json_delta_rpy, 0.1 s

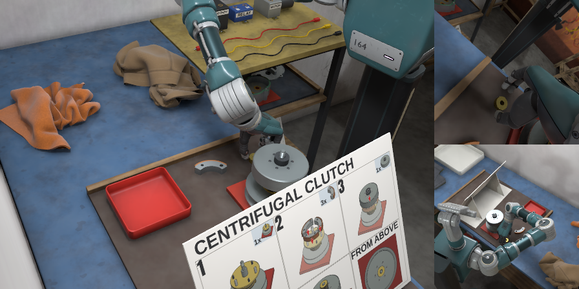R 388 -68 43, 0 0 -100, -100 7 0, 45, tips 15 16 124, 24 76 125, 6 77 125, -10 40 65, -21 39 58. Base. Camera 1025 413 743, -54 -52 -66, -73 68 6

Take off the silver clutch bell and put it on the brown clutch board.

{"arm": {"position": {"x": 1.8, "y": 4.3, "z": 21.3}, "rotation": {"roll": 0.0, "pitch": 0.0, "yaw": -5.4}, "grip": 0.41, "thumb": {"thumb_x": 0.0, "thumb_y": 3.9, "thumb_z": -0.5}, "index": {"index_x": -0.5, "index_y": -2.0, "index_z": 0.1}, "middle": {"middle_x": 0.0, "middle_y": -2.0, "middle_z": -0.5}}}
